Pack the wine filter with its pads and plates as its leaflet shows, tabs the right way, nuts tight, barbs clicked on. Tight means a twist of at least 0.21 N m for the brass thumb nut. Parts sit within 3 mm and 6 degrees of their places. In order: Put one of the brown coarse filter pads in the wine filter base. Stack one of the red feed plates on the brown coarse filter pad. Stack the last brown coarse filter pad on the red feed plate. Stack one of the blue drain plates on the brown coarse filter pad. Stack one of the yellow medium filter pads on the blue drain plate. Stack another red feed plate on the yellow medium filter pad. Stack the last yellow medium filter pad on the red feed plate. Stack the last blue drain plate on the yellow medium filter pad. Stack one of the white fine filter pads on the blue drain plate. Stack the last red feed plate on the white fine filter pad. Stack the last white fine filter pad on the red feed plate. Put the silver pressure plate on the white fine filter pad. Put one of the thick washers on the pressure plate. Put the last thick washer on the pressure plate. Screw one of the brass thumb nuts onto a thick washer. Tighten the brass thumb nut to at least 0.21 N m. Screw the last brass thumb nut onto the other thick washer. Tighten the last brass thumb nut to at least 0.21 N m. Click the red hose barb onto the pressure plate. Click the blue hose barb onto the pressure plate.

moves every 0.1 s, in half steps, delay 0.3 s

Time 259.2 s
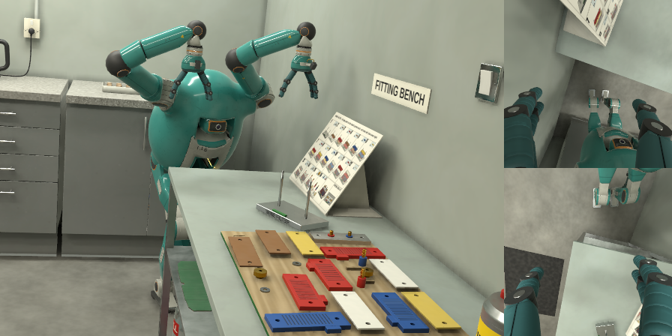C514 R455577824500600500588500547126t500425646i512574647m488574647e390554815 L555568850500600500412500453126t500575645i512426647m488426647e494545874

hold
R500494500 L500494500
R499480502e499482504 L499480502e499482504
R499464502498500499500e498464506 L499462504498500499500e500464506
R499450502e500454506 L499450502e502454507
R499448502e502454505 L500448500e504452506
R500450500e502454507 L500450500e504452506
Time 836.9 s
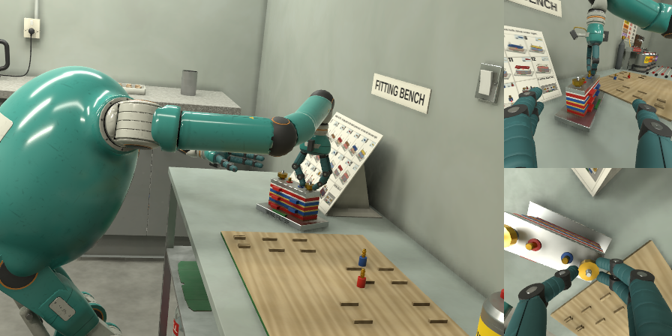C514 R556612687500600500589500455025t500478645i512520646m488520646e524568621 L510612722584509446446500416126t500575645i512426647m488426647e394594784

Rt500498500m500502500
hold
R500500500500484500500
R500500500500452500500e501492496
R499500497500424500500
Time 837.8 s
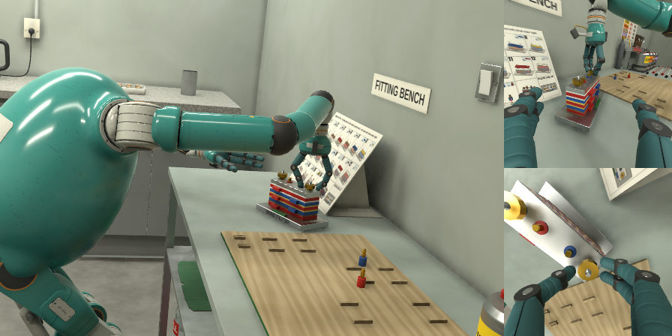C514 R556612687500600500600500493034t500474645i512525646m488525646e524568621 L510612722584509446446500416126t500575645i512426647m488426647e394595784

R501500498500412500500e501494496
R501500498500414500500
R500500500500414500500
R500500500500430500500
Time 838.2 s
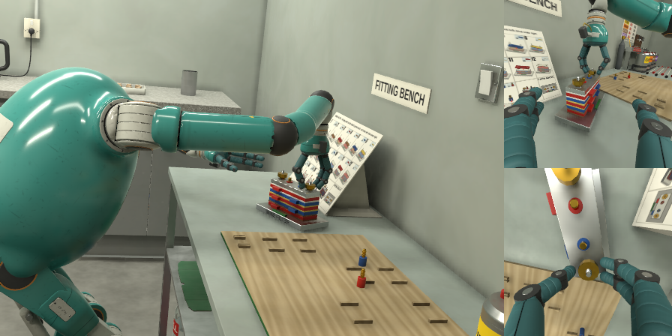C514 R556612687500600500584500555034t500474645i512525646m488525646e524568621 L510612722584509446446500416126t500575645i512426647m488426647e394594784

R500502500500464500500
R500500500500490500500
hold
Rt500504500i500496500m500496500
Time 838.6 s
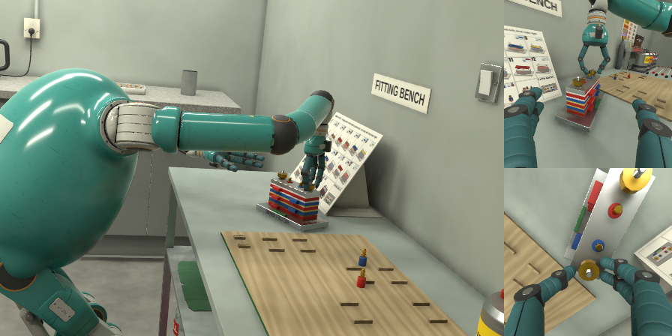C514 R556612687500600500543500590034t500474645i512525646m488525646e524567620 L510612722584509446446500416126t500575645i512426647m488426647e394595784

hold
Rt500504500i500496500
Rt500504500i500496500m500496500
Rt500504500i500496500
Rt500504500i500496500m500496500
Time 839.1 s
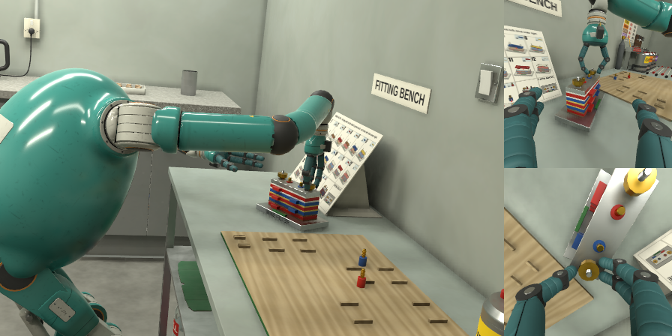C514 R556612687500600500541500591029t500476645i512523646m488523646e524567620 L510612722584509446446500416126t500575645i512426647m488426647e394595784

Rt500499500i500499500m500501500
Rt500508497i500495498m500495498
Rt500517493i500488496m500488496
Rt500525488i500482493m500482493
Rt500523489m500483494
R502500501
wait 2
R500500500500514500500
R500498500500528500500
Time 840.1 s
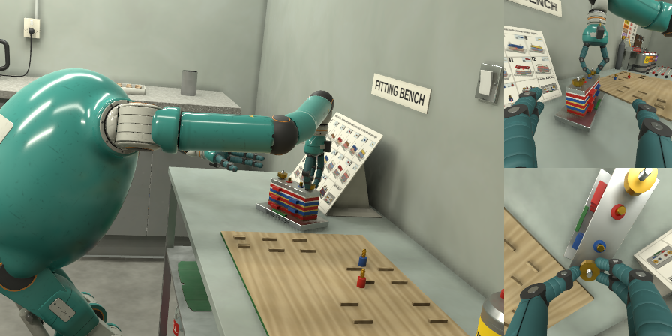C514 R556612687500600500542500591019t500481644i512518646m488518645e524567620 L510612722584509446446500416126t500575645i512426647m488426647e394595784

R500498500500532500500
R499500502500532500500
R499500502500534500500e499494502
R499500502500534500500
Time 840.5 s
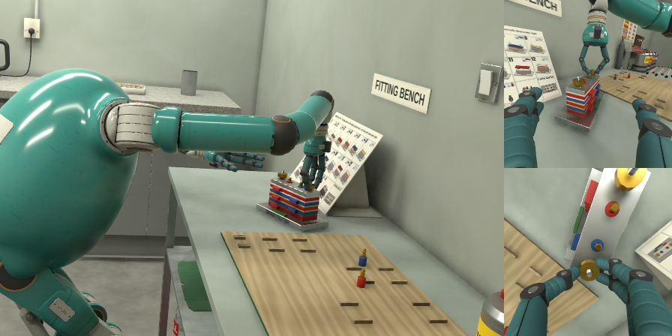C514 R556612687500600500553500585019t500481644i512518646m488518646e524567620 L510612722584509446446500416126t500575645i512426647m488426647e394595784

R499500502500534500500
R499500502500534500500
R500500500500532500500
R500500500500532500500
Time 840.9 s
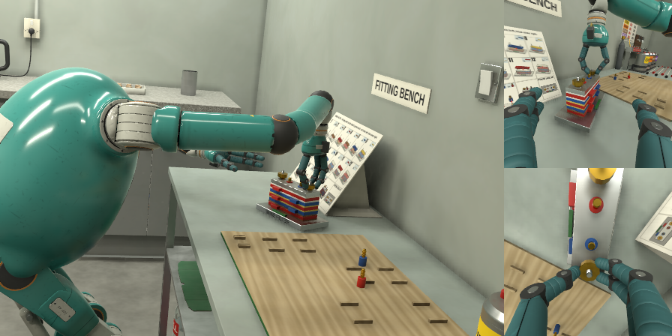C514 R555613687500600500572500569019t500481644i512518646m488518646e524567620 L510612722584509446446500416126t500575645i512426647m488426647e394594784

R499500502500534500500
R499500502500534500500
R499498502500534500500
R502498501499534502500
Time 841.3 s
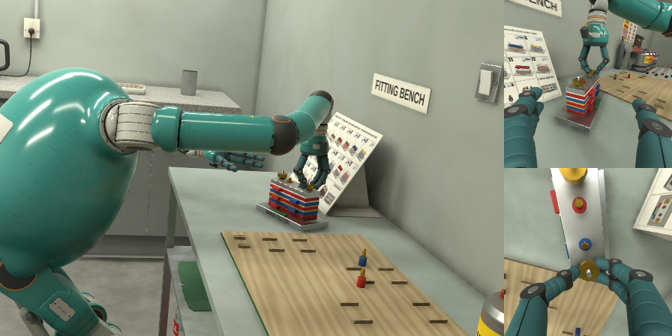C514 R555613687501600500587499549019t500481644i512518646m488518646e524567620 L510612722584509446446500416126t500575645i512426647m488426647e394595784

R502500501499534502500
R500500500500532500500
R500500500501532498500
R502500501500534500500
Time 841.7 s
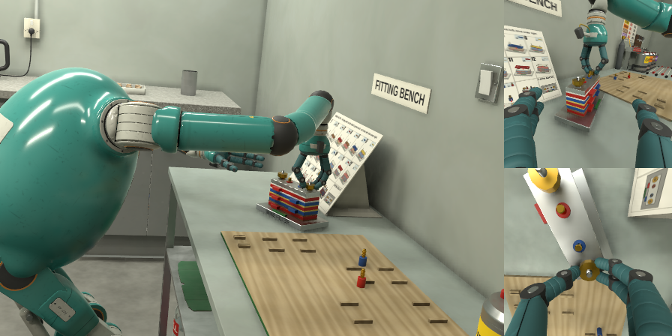C514 R555612687500600500597500526019t500481644i512518646m488518646e524568621 L510612722584509446446500416126t500575645i512426647m488426647e394595784

R502498501500534500500e499494502
R502498501500534500500
R502500501500534500500
R502500501500534500500
